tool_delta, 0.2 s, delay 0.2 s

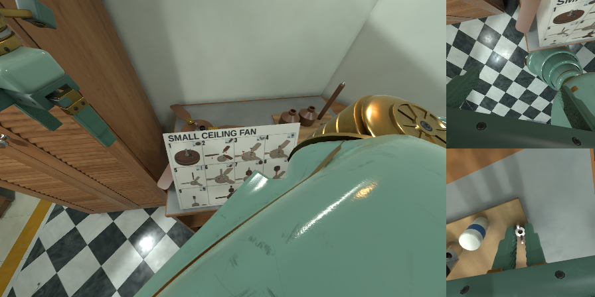R 611 569 321, 0 100 0, -3 0 -100, 13. L -248 188 173, 0 100 0, 96 0 -29, 110. Base. Head -46 54. Camera 1396, 0 81 58, 100 0 0

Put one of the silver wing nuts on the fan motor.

R498498431500500499487 L500500500 B500500500
